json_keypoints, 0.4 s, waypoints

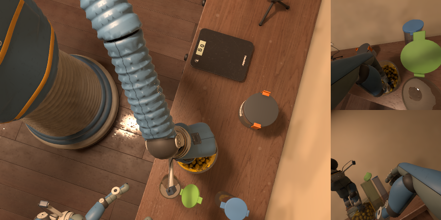R 638 -332 121, 60 78 -20, 77 -49 41, 116, tips 27 3 198, 37 145 199, 7 146 200, -22 147 194. L 748 -114 110, -20 -19 -96, -80 -53 27, 0, tips 26 -58 198, 30 -90 201, 11 -70 110, -18 -66 98. Camera 700 -148 1159, -6 15 -99, 95 31 -1
{"right": {"points": [566.2, -425.4, 145.7, 585.2, -299.2, 93.4, 690.4, -365.3, 149.4], "thumb": [26.6, 3.4, 198.2], "index": [37.3, 145.5, 199.3], "middle": [7.1, 145.6, 199.7], "ring": [-21.7, 146.5, 193.9]}, "left": {"points": [771.6, -91.3, 225.3, 739.7, -119.0, 112.6, 755.7, -108.3, 107.2], "thumb": [25.8, -57.6, 198.1], "index": [29.7, -90.0, 200.7], "middle": [10.9, -70.4, 109.9], "ring": [-18.5, -66.2, 97.9]}}

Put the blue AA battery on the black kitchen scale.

{"right": {"points": [566.3, -425.3, 145.7, 585.2, -299.1, 93.3, 690.4, -365.2, 149.4], "thumb": [26.7, 3.5, 198.3], "index": [37.3, 145.7, 199.3], "middle": [7.2, 145.5, 199.6], "ring": [-21.7, 146.8, 193.9]}, "left": {"points": [775.7, -89.3, 241.7, 743.1, -117.2, 129.2, 759.1, -106.5, 123.7], "thumb": [26.5, -64.0, 196.3], "index": [30.8, -83.1, 198.7], "middle": [10.9, -70.3, 109.7], "ring": [-18.4, -66.0, 98.0]}}
